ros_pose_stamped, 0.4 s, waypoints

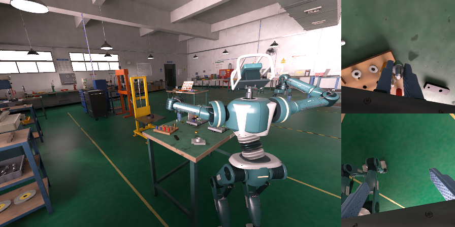R 269 -419 266, 0 0 -100, 0 -100 0, 110. L 477 425 116, 0 0 -100, -95 -31 0, 19. Base. Camera -877 536 568, 96 -2 -27, -4 -100 -6
right_pose: {position: {x: 0.2691, y: -0.4193, z: 0.2662}, orientation: {x: 1.000, y: 0.000, z: 0.000, w: 0.000}}
right_gripper: {position: 0.1100}
left_pose: {position: {x: 0.4773, y: 0.4246, z: 0.1163}, orientation: {x: -0.810, y: 0.586, z: -0.001, w: 0.002}}
left_gripper: {position: 0.0187}
base: {forward: 0.0000, left: 0.0000, turn_left: 0.000}

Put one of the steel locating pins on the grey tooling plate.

right_pose: {position: {x: 0.2692, y: -0.4192, z: 0.2662}, orientation: {x: 1.000, y: 0.000, z: 0.000, w: 0.000}}
left_pose: {position: {x: 0.4809, y: 0.2716, z: 0.1139}, orientation: {x: -0.812, y: 0.584, z: -0.001, w: 0.002}}
left_gripper: {position: 0.0000}
base: {forward: 0.0001, left: 0.0000, turn_left: 0.000}
